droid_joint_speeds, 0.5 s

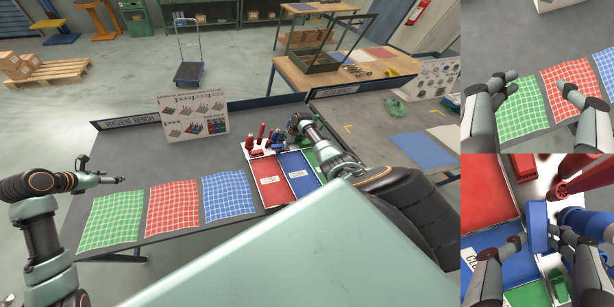R joints 17 42 59 47 -75 6, 493 -564 74, 17 6 -98, 88 -47 12, 29, tips 0 -23 145, 12 23 146, -12 22 146. L joints 17 19 105 37 -93 65, 575 253 250, 43 -30 -85, -58 -82 0, 61, tips 0 40 145, 12 -38 146, -12 -39 146. Torso joints 879. Base. Head -27 54. Camera 119 -34 791, 52 -27 -81, -45 -89 0

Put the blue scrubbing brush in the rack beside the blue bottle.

[0.08, 0.09, -0.34, 0.34, 0.18, -0.66, 0.89, 0.000, 0.000, 0.000, 0.000, 0.000, 0.000, 0.000, 0.000, 0.000, 0.00, 0.00, 0.00, 0.00, 0.00, 0.00, 0.51, 0.000, 0.000, 0.000, 0.000, 0.000, 0.000, 0.000, 0.000, 0.000, 0.000, 0.000, 0.000, 0.000, 0.00, 0.00]
